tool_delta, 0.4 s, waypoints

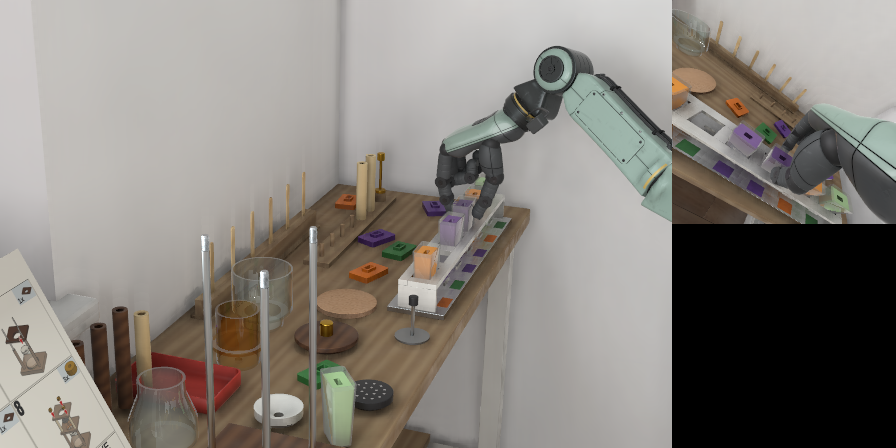R 209 597 1665, -5 100 2, -93 -5 37, 12, tips 20 34 149, 21 76 151, 8 54 76, -13 52 67. Base. Camera 681, 0 35 94, 100 -1 0

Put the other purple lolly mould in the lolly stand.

R501499505500500500488t501508498i501492498m500500500r500500500 B500500500
